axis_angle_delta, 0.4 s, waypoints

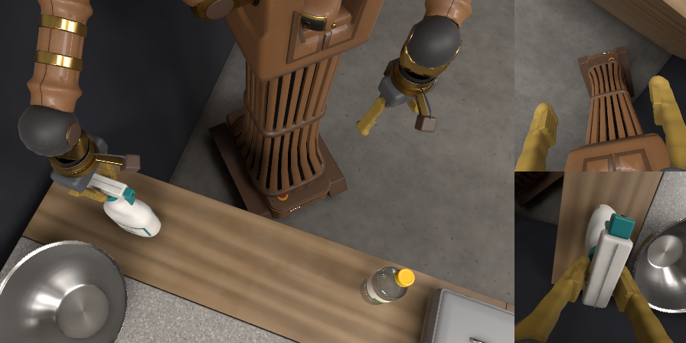R 332 -573 272, 0 0 -100, 70 -71 0, 23. L 429 -37 281, 0 0 -100, 0 -100 0, 100. Camera 681 -442 970, -34 17 -93, 42 91 1

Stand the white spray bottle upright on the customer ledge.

right position: -0.1 -0.1 -0.2; rotation: -0.61 0.73 -0.29 0.1; gripper: 0.0
left position: 0.0 0.1 0.0; rotation: 0.20 -0.94 -0.29 0.1
